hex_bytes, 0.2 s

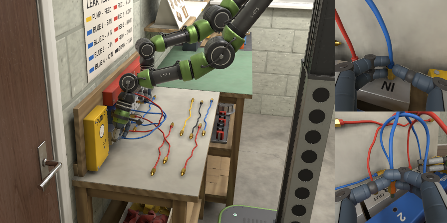R -83 629 1538, -5 82 -57, -23 -57 -79, 0, tips 0 -9 127, 12 -2 127, -12 13 132. L -171 709 1357, -10 95 29, -31 25 -92, 4, tips 0 10 127, 12 -10 132, -12 -11 131. Base. Camera 1614, 1 40 92, 100 -2 0

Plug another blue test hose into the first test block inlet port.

8057FF7FB800800800FFF8008008008008008008008008007E68087FE800800800FFF800800800800800800800800800800800800
